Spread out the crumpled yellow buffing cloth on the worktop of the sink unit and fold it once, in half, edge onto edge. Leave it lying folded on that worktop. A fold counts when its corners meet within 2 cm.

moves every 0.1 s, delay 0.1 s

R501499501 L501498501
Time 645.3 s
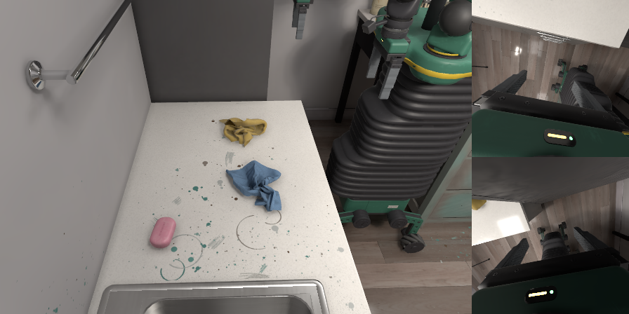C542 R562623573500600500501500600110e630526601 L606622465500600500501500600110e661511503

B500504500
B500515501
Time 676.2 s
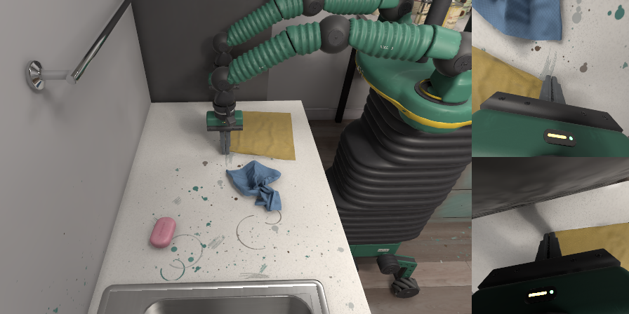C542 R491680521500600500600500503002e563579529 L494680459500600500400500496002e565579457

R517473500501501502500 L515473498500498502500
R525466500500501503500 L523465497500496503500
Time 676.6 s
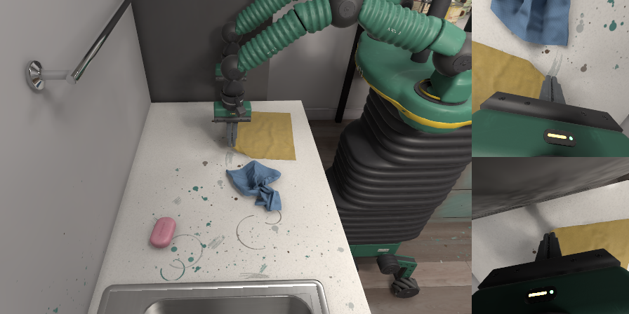C542 R497671521497600500600503503002e567562527 L498671458497600500400497494002e569563459

R545475497500502501500 L541475496500493501500
R546482497500502501500 L543482495500492501500
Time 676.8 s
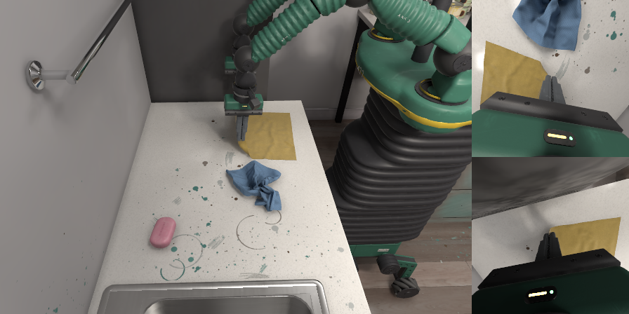C542 R507663520494600500600506502002e573551525 L508663457494600500401494488002e574551460

R548492497500502501500 L545492496500492501500
R549501497501502501500 L545500496500491501500
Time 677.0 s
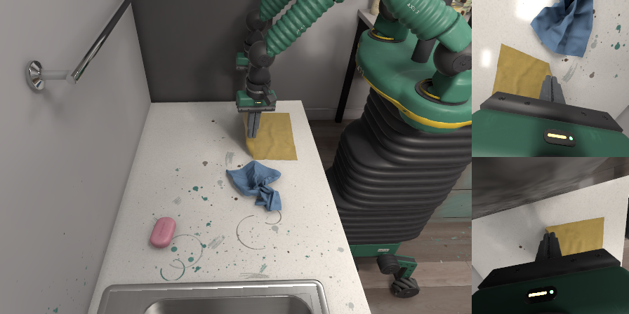C542 R516660519493600500600507501002e579542525 L517660456493600500402493483002e580542460

R548509497501502501500 L544508496500491501500
R546513496500502501500 L542513496500492502500
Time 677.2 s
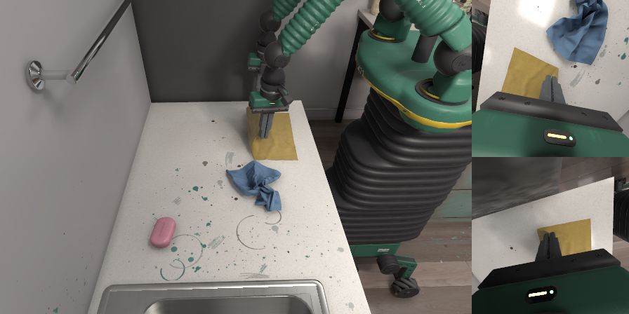C542 R527661518491600500600509499002e584536524 L526661456492600500403492476002e584537460

R541518497500502502500 L538518496501493502500
R537521498 L535521497501494502500
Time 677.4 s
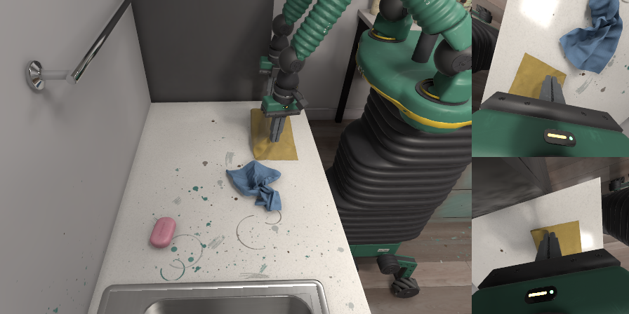C542 R536665517490600500600510498002e587533522 L534665455490599500405490471002e587534460

R533522498500501501500 L531523497500495501500
R530522498499501501500 L527522497500495501500
